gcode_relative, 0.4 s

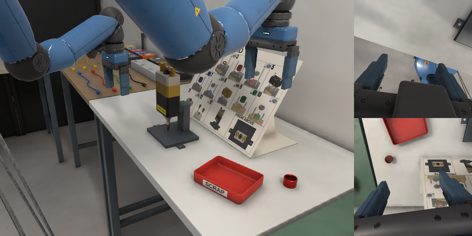R 628 -106 248, 0 0 -100, 0 100 0, 94. L 480 378 131, 0 0 -100, 0 -100 0, 94. Base. Camera 14 -511 453, 58 71 -40, 77 -63 0

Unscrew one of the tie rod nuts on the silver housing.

T1 G91 G1 X3.0 Y6.5 Z0.0 A-0.1 B0.0 C-3.0 S54.0
T2 G91 G1 X-1.8 Y-5.5 Z0.3 A0.1 B-1.4 C-0.5 S94.0
M100 (base) -0.1 -0.5 -0.1
